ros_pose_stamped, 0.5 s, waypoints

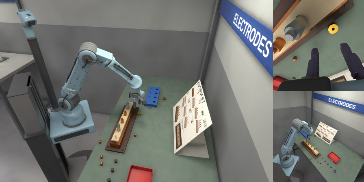R 470 -169 971, 0 0 -100, 88 47 0, 41. Base. Camera 129 -1042 1734, 31 77 -56, 92 -38 -1
pose: {position: {x: 0.4701, y: -0.1691, z: 0.9714}, orientation: {x: -0.513, y: -0.858, z: 0.002, w: 0.001}}
gripper: {position: 0.0414}
base: {forward: 0.0000, left: 0.0000, turn_left: 0.000}

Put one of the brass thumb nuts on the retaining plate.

pose: {position: {x: 0.4964, y: -0.1614, z: 0.8914}, orientation: {x: -0.383, y: -0.924, z: 0.001, w: 0.002}}
